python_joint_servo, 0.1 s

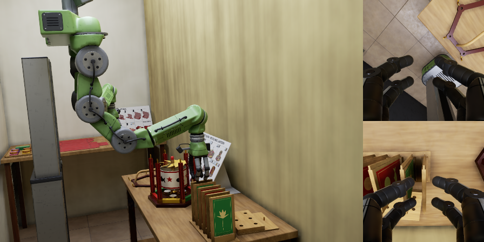R joints -1 -7 36 80 127 138 37, 475 -192 201, 0 0 -100, -1 100 0, 25, tips 18 -20 147, 18 21 147, -18 20 147, -18 -20 147. L joints 70 -17 79 45 127 138 -168, 224 592 287, -1 0 -100, 71 -71 0, 30, tips 18 23 147, 18 -23 147, -18 -23 147, -18 23 147. Torso joints 841. Base. Camera -19 -1559 642, 30 94 -14, 95 -31 -6
right.servo_j([-0.012, -0.127, 0.631, 1.388, 2.220, 2.416, 0.649])
right.gripper.move(0.025)
right.move_thumb(0.018, -0.020, 0.147)
right.move_index(0.018, 0.021, 0.147)
right.move_middle(-0.018, 0.020, 0.147)
right.move_ring(-0.018, -0.020, 0.147)
left.servo_j([1.223, -0.288, 1.380, 0.791, 2.216, 2.417, -2.933])
left.gripper.move(0.030)
left.move_thumb(0.018, 0.023, 0.147)
left.move_index(0.018, -0.023, 0.147)
left.move_middle(-0.018, -0.023, 0.147)
left.move_ring(-0.018, 0.023, 0.147)
torso.move(0.841)
base.move(0.000, 0.000, 0.000)

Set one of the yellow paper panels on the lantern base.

right.servo_j([-0.011, -0.125, 0.631, 1.385, 2.221, 2.418, 0.645])
right.move_thumb(0.018, -0.021, 0.147)
right.move_ring(-0.018, -0.019, 0.147)
left.servo_j([1.223, -0.289, 1.381, 0.791, 2.216, 2.417, -2.933])
left.move_index(0.018, -0.023, 0.146)
left.move_middle(-0.018, -0.023, 0.146)
left.move_ring(-0.018, 0.023, 0.146)
